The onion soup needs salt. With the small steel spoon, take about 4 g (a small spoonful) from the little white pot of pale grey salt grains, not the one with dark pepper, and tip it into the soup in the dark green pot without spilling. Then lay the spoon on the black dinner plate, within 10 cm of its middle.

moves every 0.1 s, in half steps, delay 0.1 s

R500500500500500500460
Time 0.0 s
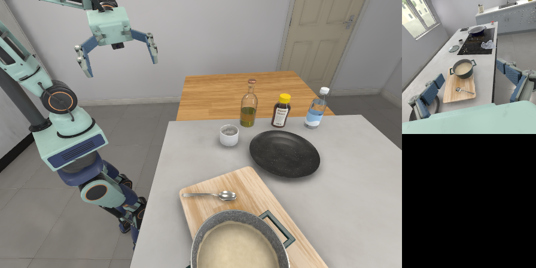C540 R456535354534541415407501463138e350488387

R504504502500500500460
R512512505500498500460
R523528508502494502460
R535544511504490504460
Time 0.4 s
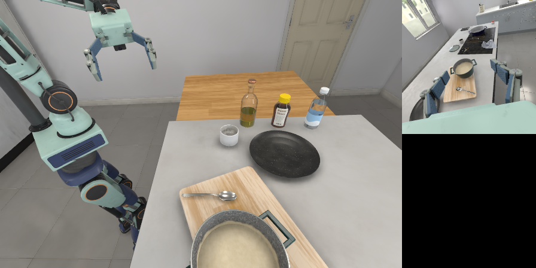C540 R457537354535541416407501462108e351488388

R545562511505484508460
R552576508505478510460
R550586496507474511464
R547590485509470511500
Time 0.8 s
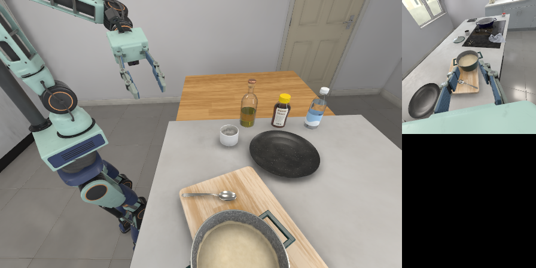C540 R468552356542546422413497451050e357487393

R542590477511468513500
R534588472511466515500
R532588468511466515500
R529586466511466513500
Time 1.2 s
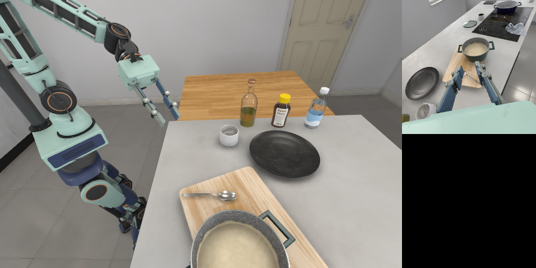C540 R476571351553557437427493432035e363486397

R522572470509472511500
R512554477507478509500
R509542483506482506500
R509538483506484506500
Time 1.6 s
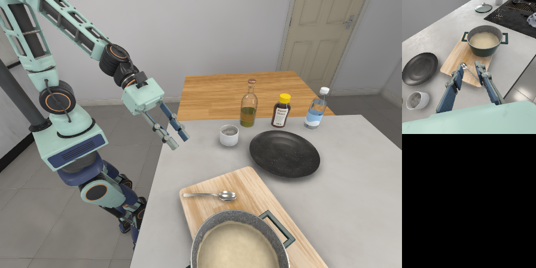C540 R481585345559564451442492419035e373486404

R509536485506486506500
R507530486504490504500
R503524488502492502500
R503522490502492502500
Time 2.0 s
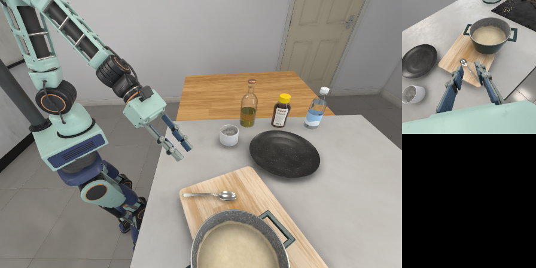C540 R483593342560569459449492414035e382488404

R503522490502490502500
R505522492504490504500
R505520490504492504500
R507520492502492502500
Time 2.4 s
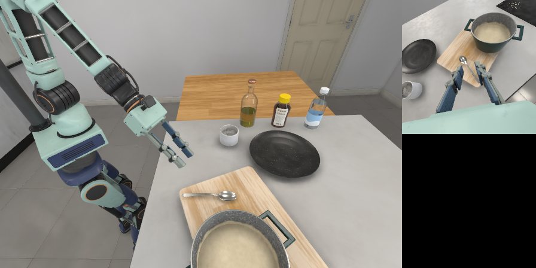C540 R483598340561571464455493411035e383489396

R509526491502488504500
R509536489504486506500
R511540487506484506500
R511540487506484506500
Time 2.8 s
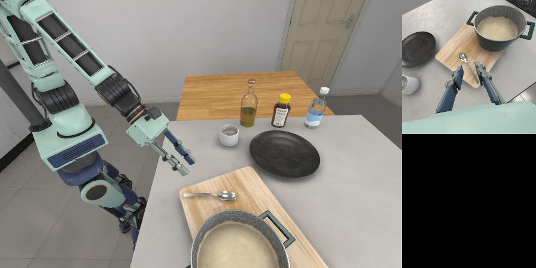C540 R485605338561574471464493407035e385491386

R513552485507480509500
R519572485509474511500
R519576485509474511500
R519568491507476509500
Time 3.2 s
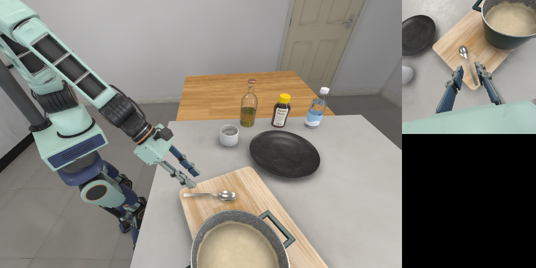C540 R488618334559580486480497402035e388498368

R514548499506482506500e525536458
R508532499504488504500e520522479
R504516500502494502500e511510491
hold
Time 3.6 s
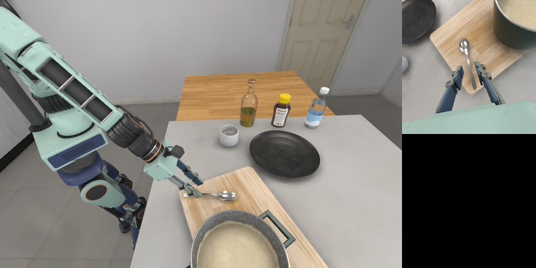C540 R491627334556583496492500400035e394506357

hold
hold
R502502500
R504506500
R504510500
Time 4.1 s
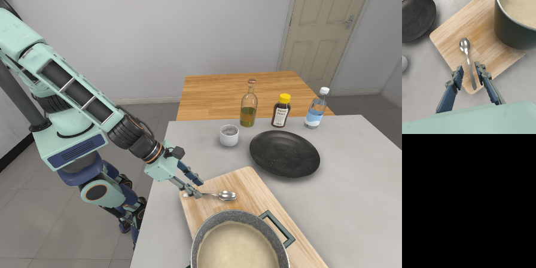C540 R491628334556583496492500400035e394506357

R502512498
R502510498
R504510500
R504510500
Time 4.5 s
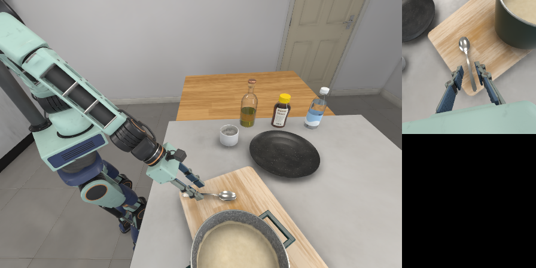C540 R492630334556583496492500400035e395508355

R502512500e510504503
R500512500
R500510502
R500510500
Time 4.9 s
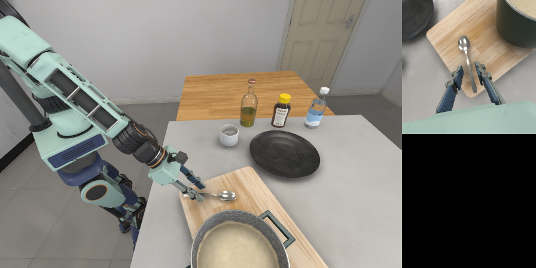C540 R492633334556583496492500400035e397509355

R500512500
R500512500
R500510500
R500500500
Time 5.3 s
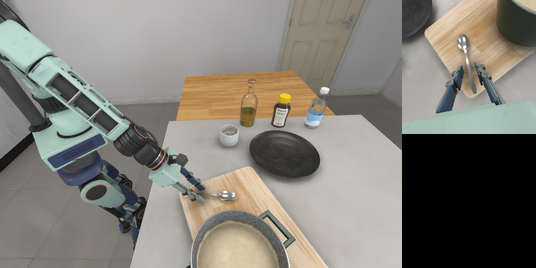C540 R492634334556583495492500400035e398510354

hold
hold
hold
hold
hold
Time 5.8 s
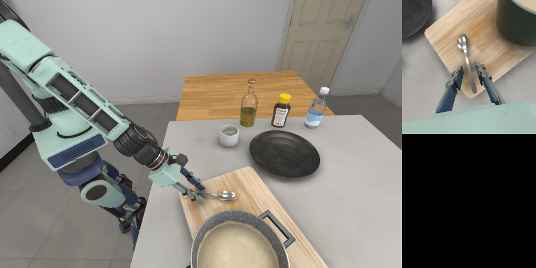C540 R492634334556583496492500400035e398510354

R500500500500500500464
hold
R500498500
hold
hold
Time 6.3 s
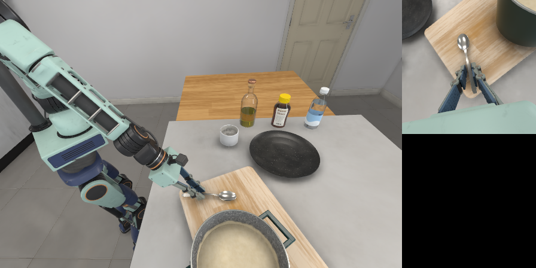C540 R492634334556583496492500400009e398510354

hold
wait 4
R500496500
R500486502
R500472506500500502500
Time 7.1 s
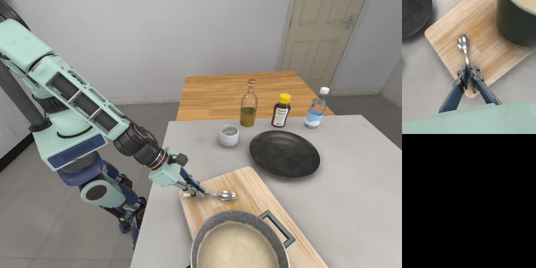C540 R492634334556583496492500400008e398510354

R501450516500498506500e515460573
R504434532499498510500e520450604
R508426555499498514500e519452618
R509428573501496518500
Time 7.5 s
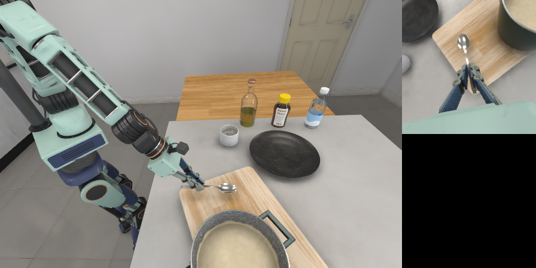C540 R493624337553585496493500400008e399503367

R510438585500494522500
R509450593500494524500e515486593
R510460601500496524500e521494592
R512468603500496522500e522500586
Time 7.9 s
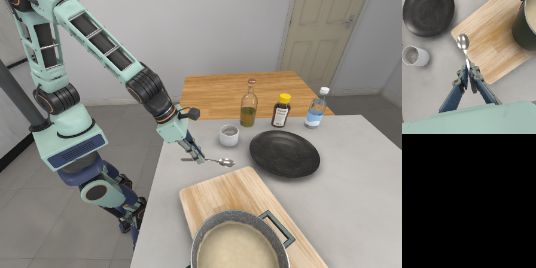C540 R495610355540592498497500400008e402497389

R512476605501496520500e522506580
R512482605501496518500e522512576
R511488597501496514500e517512567
R508494583501496510500e512512557
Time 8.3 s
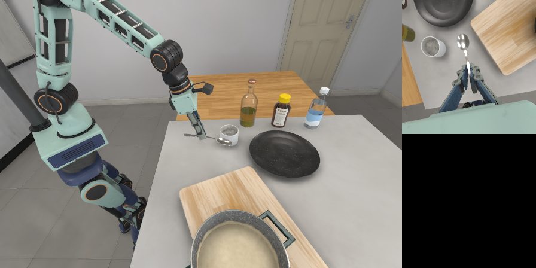C540 R497605377525597500500500400008e406497407

R504498556e505508540
R503500534
R501500514500500500500
hold
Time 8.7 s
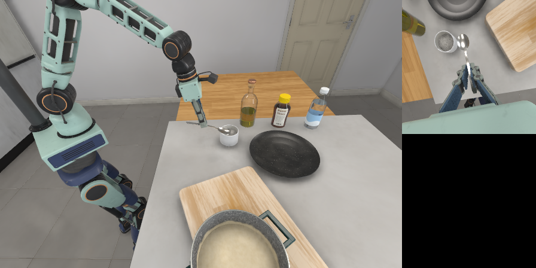C540 R499604390521598500501500400008e408499416

hold
R499496510502502502500
R496494522502502506500e504506520
R495492542499504512500e511514543
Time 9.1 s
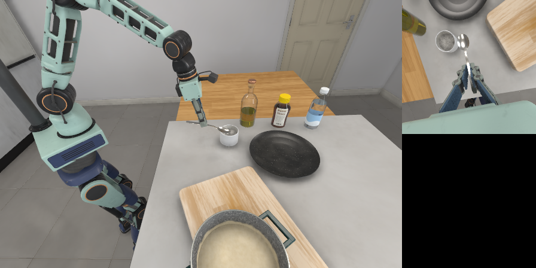C540 R499603391520598500501500400008e408499417

R495490564501508518500e520526560
R504494585502512530500e551556574
R517502592503516540500e583588570
R533522567503514540500e602606536
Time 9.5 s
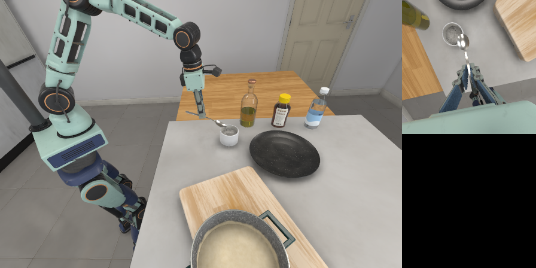C540 R498601404506600501495501400008e413506429

R542542533503510534500
R538550505504506522500
R532550496505504510500
R524542496
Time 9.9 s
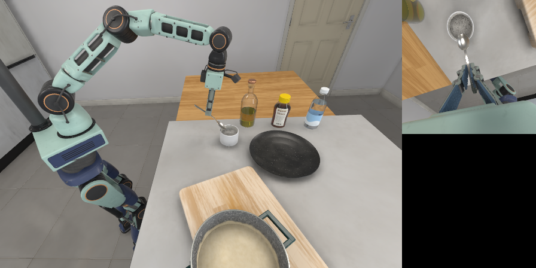C540 R506608414481598502487499401008e434528432

R520538496
R520532496498500496500
R518524495498500494500
R514522499499500488500
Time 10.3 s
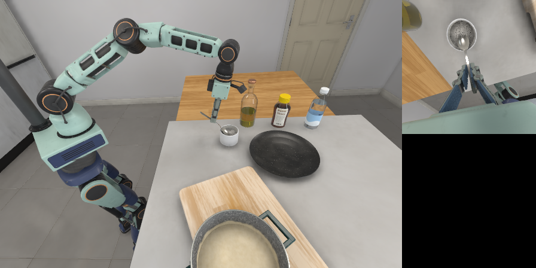C540 R511617413481598503486500401008e439535429

R508520501498500480500
R496514502496500474500
R488508501496500474500
R486494501496500480500
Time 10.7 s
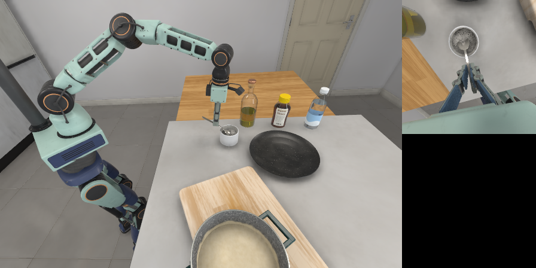C540 R512621413494600502486501401008e434529434

R490482501497500488500
R496474500504502496500
R502472496510506505500
R506472494517510513500
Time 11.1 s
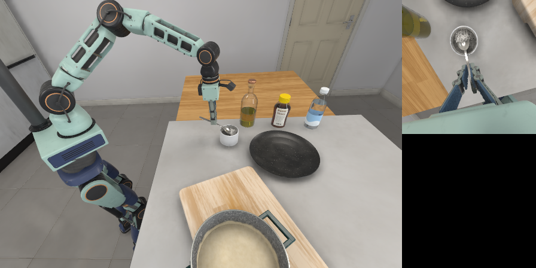C540 R510618413505600501485502401008e426521437

R510474497525514518500
R513474493531522518500
R513476491537528519500
R511480491541534515500
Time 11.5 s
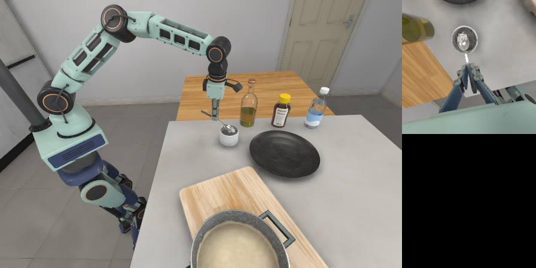C540 R512612412494598517473515405008e434526427

R509486491543538513500
R507486492543542511500
R507488492541542511500
R506488494535536511500
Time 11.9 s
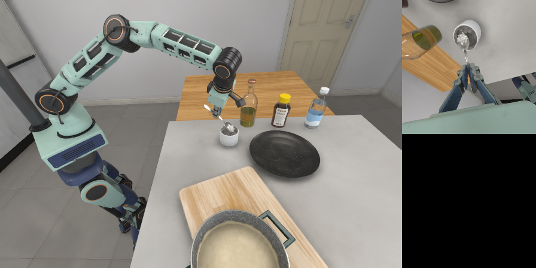C540 R514609410494587548447538424008e439530411

R506490496525528508500
R500494500512514503500
R494498502496498494500
R486504505483486483500
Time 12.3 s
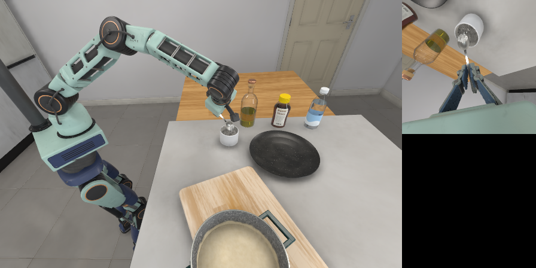C540 R515607409501576565431547446008e440529405

R479512506474478472500
R475518508466474465500
R475524506463474463500
R475528508461478463500
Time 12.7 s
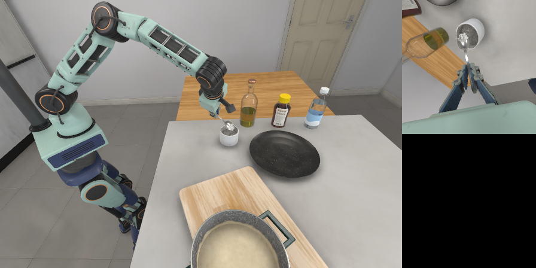C540 R511609411508585552449548429008e432520414

R477530508459480461500
R479532508457484461500
R481534507455486461500
R485536507455490461500
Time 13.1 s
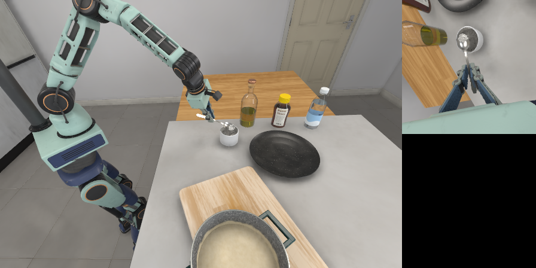C540 R506616412529592527474535410008e417507426

R489534507459494461500
R494524504470498472500e475478484
R500514500483500483500e492488473
R504508500491500487500e502494472
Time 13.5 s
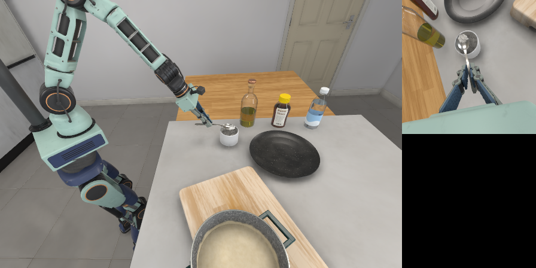C540 R503623414552585503486512402008e406501428

R496514502490500493500e503500492
R492516499488500495500e499512546
R496514502491500491500e495528588
R504506504491500487500e491534598
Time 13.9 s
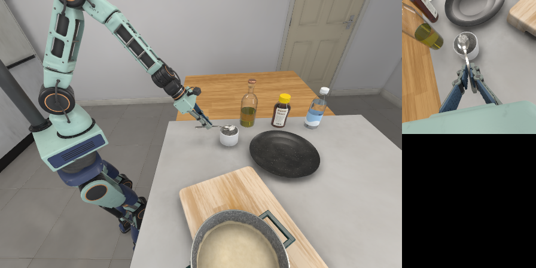C540 R502626414557582496486505401008e407501429

R504500500491500489500
R504498498494500494500
R502498500
hold
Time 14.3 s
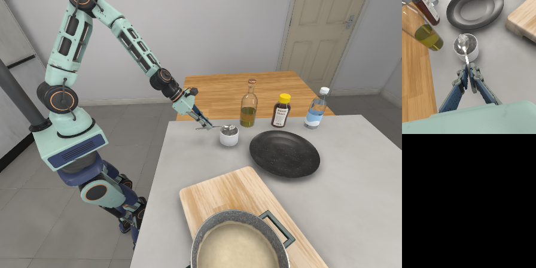C540 R503626414562578492487500401008e405507444

hold
hold
hold
hold
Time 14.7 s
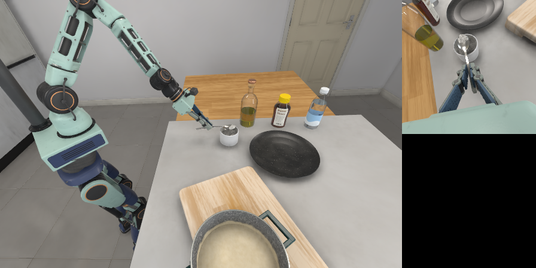C540 R503626414563578492487500401008e405507444

R500492498
R500480496500502500500
R499466488500508500500
R498454478500514500500
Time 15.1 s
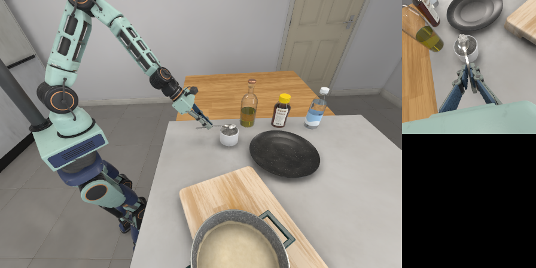C540 R503624414563578492486500401008e404505442

R499444458500522500500
R500442440502530500500
R501448428502534502500
R502456422502536502500
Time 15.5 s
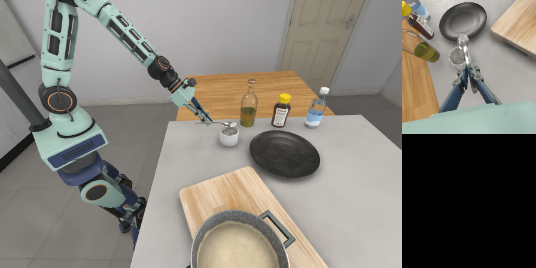C540 R503613405560578482470501405008e399497427

R504466422500536500500
R506470420500538500500
R509474412500538500500
R511478409500538502500
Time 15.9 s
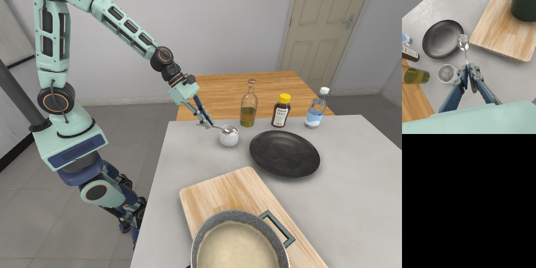C540 R503605388552578467445501417008e399494417

R511480405500538502500
R513480401500538500500
R514482395500536500500
R512484391500534500500
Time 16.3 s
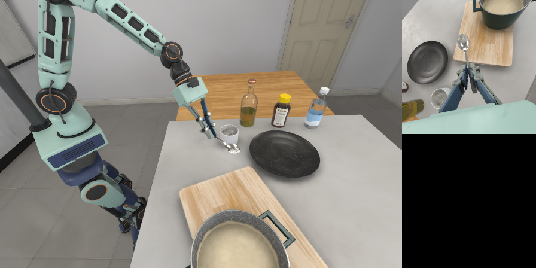C540 R506600367540579454424501435008e405497414

R512486391500532500500
R512488393498530500500
R510490394498526500500
R507492400500522500500
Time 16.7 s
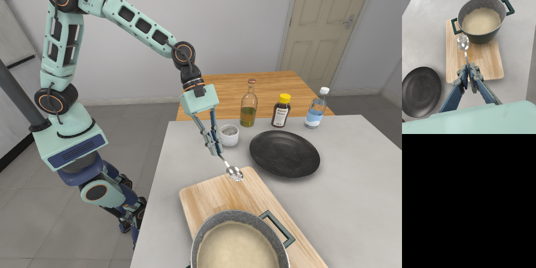C540 R508597344526580446410500456008e415503407

R505494412500518498500
R504496424498514498500
R501496438498508500500
R498496446498506500500
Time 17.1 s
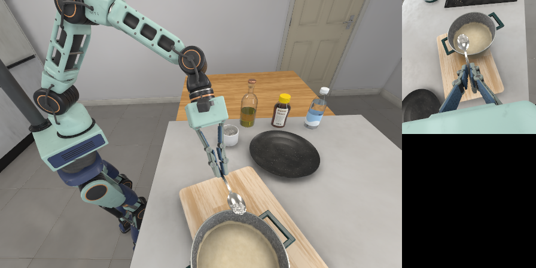C540 R509596324519580443405501470008e422508399

R497498454
R499500460498502500500
R498502474495498508500
R497504484491496517500
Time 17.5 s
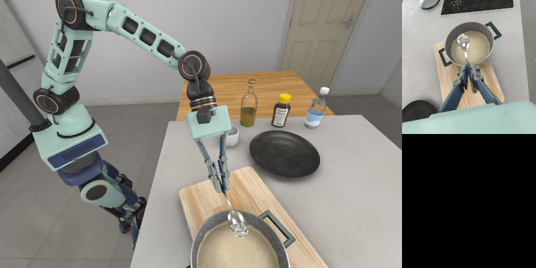C540 R509596314516580442404500473008e424511394

R497506490484494525500
R495508490480490533500
R493508487475488538500
R491508485473488542500
